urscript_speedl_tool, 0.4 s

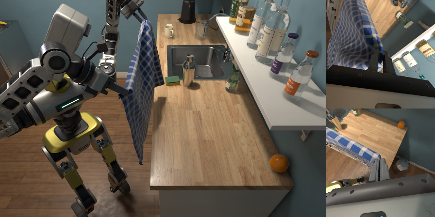R -120 400 513, 64 71 29, 57 -18 -80, 2. L -81 399 1051, 67 71 -21, 72 -56 41, 12. Camera 1775, 0 68 74, 100 0 0

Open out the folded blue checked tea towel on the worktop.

speedl(in_tool([0.000, 0.000, 0.000, 0.00, 0.00, 0.00]), a=5) # right
rq_move(255) # right
speedl(in_tool([0.000, 0.000, 0.000, 0.00, 0.00, 0.00]), a=5) # left
rq_move(240) # left
